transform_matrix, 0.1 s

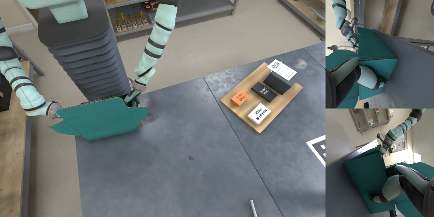R 473 -61 804, 48 32 -82, 2 93 37, 46, tips 12 13 104, 17 75 106, 3 70 105. L 477 154 778, 59 2 -81, -4 100 0, 6, tips 14 -28 104, 16 -45 106, 3 -49 103. Base. Camera 867 176 1483, -46 14 -88, 31 95 -2
right matrix: -0.875 0.019 0.484 0.473 0.195 0.928 0.317 -0.061 -0.443 0.372 -0.816 0.804; gripper: 0.046; thumb: 0.012 0.013 0.104; index: 0.017 0.075 0.106; middle: 0.003 0.070 0.105
left matrix: -0.805 -0.043 0.592 0.477 -0.037 0.999 0.022 0.154 -0.592 -0.004 -0.806 0.778; gripper: 0.006; thumb: 0.014 -0.028 0.104; index: 0.016 -0.045 0.106; middle: 0.003 -0.049 0.103
base: 0.000 0.000 0.000

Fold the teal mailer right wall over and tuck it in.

right matrix: -0.868 0.023 0.496 0.474 0.175 0.949 0.263 -0.061 -0.464 0.315 -0.828 0.800; gripper: 0.031; thumb: 0.013 0.017 0.104; index: 0.017 0.072 0.106; middle: 0.003 0.069 0.105
left matrix: -0.784 -0.042 0.619 0.479 -0.041 0.999 0.016 0.154 -0.619 -0.013 -0.785 0.772; gripper: 0.000; thumb: 0.014 -0.046 0.097; index: 0.016 -0.031 0.099
